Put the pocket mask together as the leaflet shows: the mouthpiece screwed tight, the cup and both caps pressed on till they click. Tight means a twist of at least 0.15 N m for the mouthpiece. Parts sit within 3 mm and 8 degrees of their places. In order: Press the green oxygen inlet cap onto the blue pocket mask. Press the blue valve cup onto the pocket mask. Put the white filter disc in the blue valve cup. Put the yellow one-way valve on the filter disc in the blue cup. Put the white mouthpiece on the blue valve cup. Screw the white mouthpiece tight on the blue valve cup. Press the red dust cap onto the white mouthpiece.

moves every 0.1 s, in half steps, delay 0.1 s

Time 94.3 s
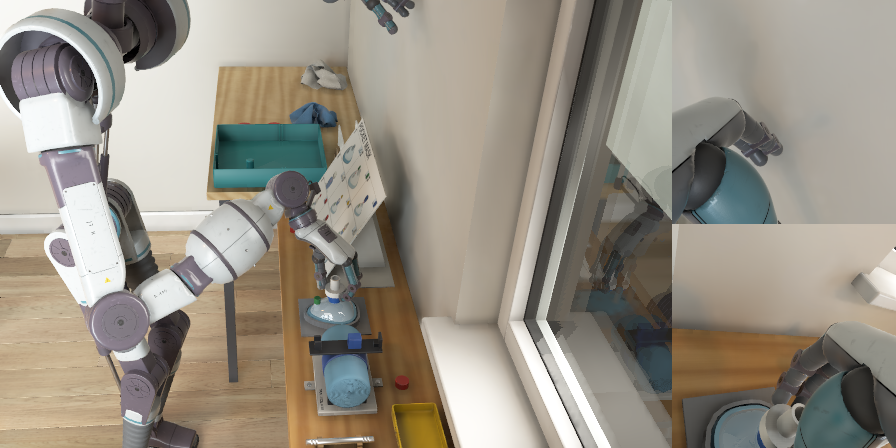C533 R509759584503600498580497441042t521526653i534588654m509589655e399744534 L538623649579557479471505404119t521513652i530370654m506370654e462556735

Rt500493500i500508500m500507500
Rt500496500
hold
R500500500500498500500
R500500500500476500500
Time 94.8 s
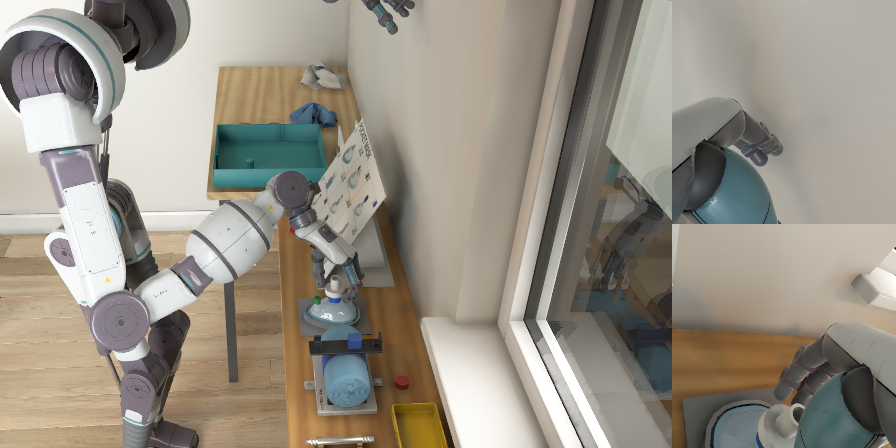C533 R509759584503600498580497441056t521520653i534596655m509596655e399744534 L539623649579557479471505404119t521513652i530370654m506370654e462556735

R500500500500450500500e481468431
R498500498500424500500
R498500498502404500500
R498500498502394500500e485408373
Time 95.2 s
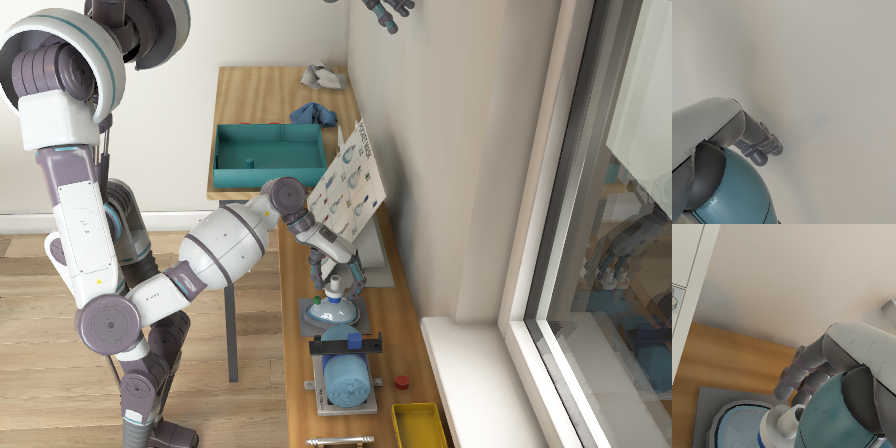C533 R509759585503600498595497470056t521520653i534596655m509596655e396738522 L539623649579557479471505404119t521513652i530370654m506370654e462556735

R500498498504394500500
R500498498506402500500
R500500498506410502500
R502498498506414502500
